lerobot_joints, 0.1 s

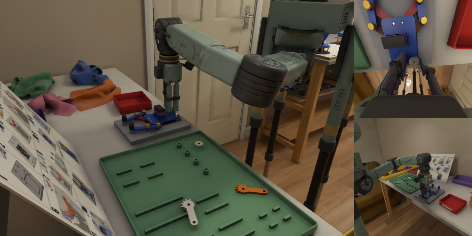R joints -12 95 77 123 79 98 93, 483 -301 57, 0 0 -100, -42 -91 0, 33. Torso joints 588. Camera 1118 265 436, -68 -57 -45, -64 76 1
{"j1.pos": -12.2, "j2.pos": 95.2, "j3.pos": 77.2, "j4.pos": 122.8, "j5.pos": 78.7, "j6.pos": 97.9, "j7.pos": 93.1, "grip.pos": 28, "t1.pos": 588.5}

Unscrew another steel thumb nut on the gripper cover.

{"j1.pos": -12.3, "j2.pos": 94.9, "j3.pos": 77.2, "j4.pos": 123.0, "j5.pos": 78.9, "j6.pos": 98.1, "j7.pos": 122.1, "grip.pos": 28, "t1.pos": 588.5}
